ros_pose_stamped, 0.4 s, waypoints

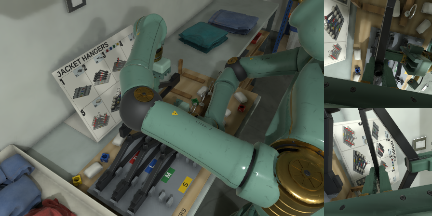R 527 20 162, 100 0 0, 0 0 100, 8. L 536 20 237, 0 0 -100, -100 1 0, 15. Base. Camera 132 580 807, 40 -60 -69, -84 -54 -1
right_pose: {position: {x: 0.5275, y: 0.0199, z: 0.1620}, orientation: {x: 0.500, y: 0.499, z: 0.500, w: 0.501}}
right_gripper: {position: 0.0081}
left_pose: {position: {x: 0.5365, y: 0.0199, z: 0.2371}, orientation: {x: -0.705, y: 0.709, z: 0.001, w: 0.000}}
left_gripper: {position: 0.0153}
base: {forward: 0.0000, left: 0.0000, turn_left: 0.000}

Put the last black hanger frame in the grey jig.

right_pose: {position: {x: 0.5275, y: 0.0208, z: 0.1623}, orientation: {x: 0.499, y: 0.499, z: 0.500, w: 0.502}}
right_gripper: {position: 0.0301}
left_pose: {position: {x: 0.5357, y: 0.0202, z: 0.2375}, orientation: {x: -0.705, y: 0.709, z: 0.000, w: 0.001}}
left_gripper: {position: 0.0007}
base: {forward: 0.0002, left: 0.0001, turn_left: 0.000}
